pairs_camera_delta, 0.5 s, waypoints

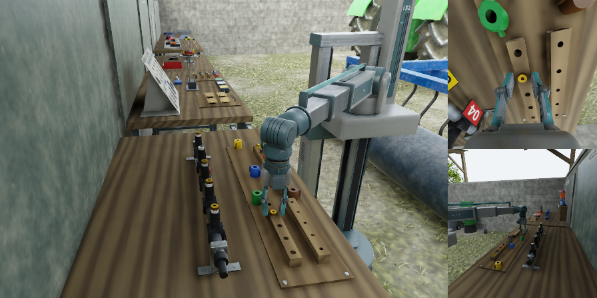R 138 166 872, 1 91 42, 100 -1 -1, 34. Camera 568, -1 -91 -41

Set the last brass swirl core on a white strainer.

position x=+0 y=-2 z=-1 grip=-20
